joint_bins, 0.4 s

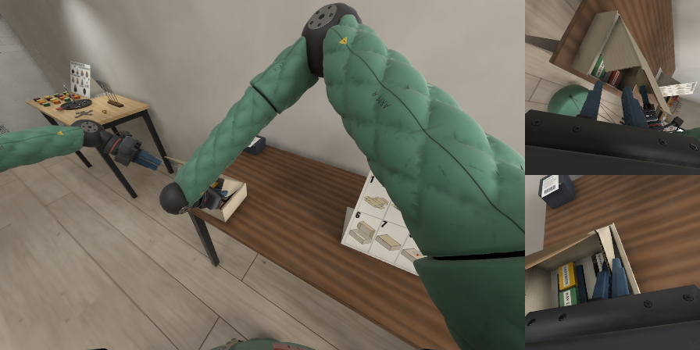R joints 112 -8 -123 115 -110 93 -17, 598 154 128, 68 -39 -63, -58 -81 -12, 2. L joints 109 79 -117 109 -46 57 9, 679 420 197, 10 -72 -69, -10 -70 71, 30. Torso joints 655. Base. Head 0 41. Camera 145 8 622, 75 0 -67, 0 -100 1

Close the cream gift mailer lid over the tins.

129 128 129 128 129 128 128 0 124 114 128 105 172 165 132 69 126 128 128 128 128 128
